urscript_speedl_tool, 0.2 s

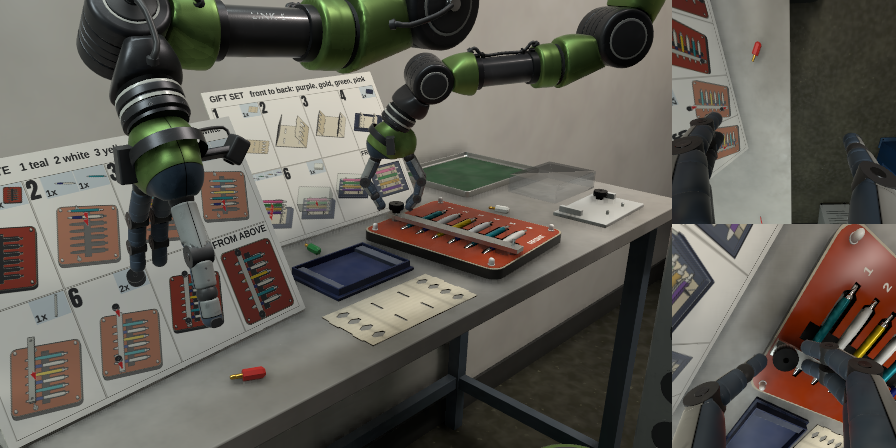R 108 388 1179, 8 100 0, 99 -8 -12, 36, tips 0 -27 145, 12 27 146, -12 26 146. L -151 261 563, 0 100 0, 58 0 -82, 126, tips 0 75 145, 12 -74 147, -12 -74 147. Base. Camera 449, 0 34 94, 100 1 0

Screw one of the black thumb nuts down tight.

speedl(in_tool([0.006, 0.004, 0.005, -0.01, -0.06, 0.78]), a=5) # right
rq_move(196) # right
set_thumb([0.000, 0.010, 0.000]) # right
set_index([0.000, -0.005, 0.000]) # right
set_middle([0.000, -0.010, 0.000]) # right
speedl(in_tool([0.000, 0.000, 0.000, 0.00, 0.00, 0.00]), a=5) # left
rq_move(0) # left
set_thumb([0.000, 0.000, 0.000]) # left
set_index([0.000, 0.000, 0.000]) # left
set_middle([0.000, 0.000, 0.000]) # left
set_base([0.000, 0.000, 0.00])
